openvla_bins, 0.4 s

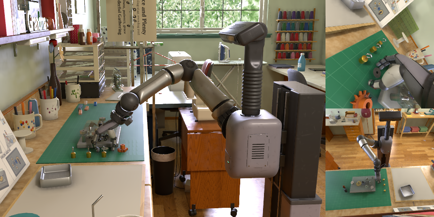R -218 152 1419, 1 97 24, -100 2 -5, 42, tips 13 12 104, 20 66 105, 5 66 105, -8 34 55. Base. Camera 496, 0 -97 -23

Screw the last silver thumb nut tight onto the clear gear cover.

128 128 128 128 128 128 86 128 132 128 128 124 128 128 123 128 128 128 128 128 128 128
